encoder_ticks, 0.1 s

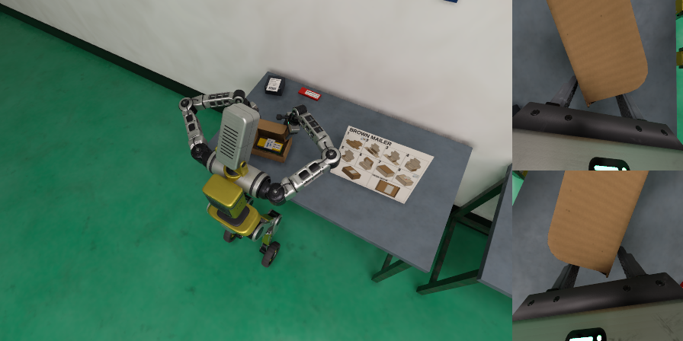R joints 101 30 -90 92 -68 79 -73, 450 -37 176, -6 34 -94, 71 68 20, 69. L joints 103 55 -90 113 -72 78 -55, 413 150 176, 7 -34 -94, -91 36 -20, 69. Torso joints 386. Base. Camera -379 -520 1459, 36 33 -87, 55 -83 -9
3202,2385,1021,3091,1279,2950,1214,69,3219,2669,1028,3328,1227,2938,1427,69,386,0,0,2048

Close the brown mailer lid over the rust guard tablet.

3178,2417,1006,3163,1251,2913,1245,68,3189,2693,1013,3393,1192,2902,1458,68,386,0,0,2048
